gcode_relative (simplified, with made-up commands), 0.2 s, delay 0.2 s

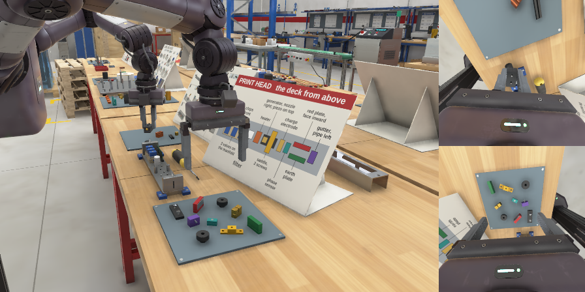R 474 -364 1057, 0 0 -100, -100 0 0, 110. L 433 150 996, 0 0 -100, 91 -42 0, 21. Base. Camera 230 -995 1329, 35 87 -34, 93 -37 0

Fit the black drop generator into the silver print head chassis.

T1 G91 G1 X0.1 Y-0.4 Z-0.2
T2 G91 G1 X-3.6 Y-51.9 Z-3.0 A-0.3 B-0.1 C6.2 S0.0
